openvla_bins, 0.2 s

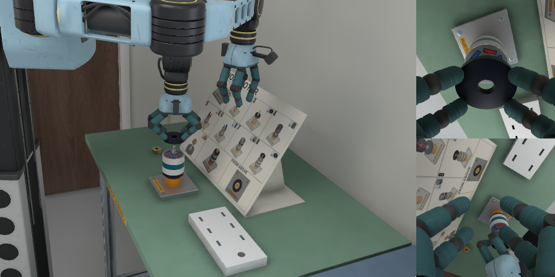R 72 -100 1117, -5 91 42, -60 31 -74, 28, tips 19 -22 131, 19 22 131, -19 22 131, -19 -21 131. L -91 1 1232, -7 90 43, 99 2 12, 37, tips 19 26 111, 19 -26 112, -19 -25 112, -19 26 112. Base. Camera 677, 5 -91 -42

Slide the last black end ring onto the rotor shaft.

128 128 128 128 128 128 64 128 128 128 128 128 128 128 128 128 128 128 128 129 133 129 128 128 128 50 128 127 128 128 129 128 128 129 127 128 127 127 128 128 128
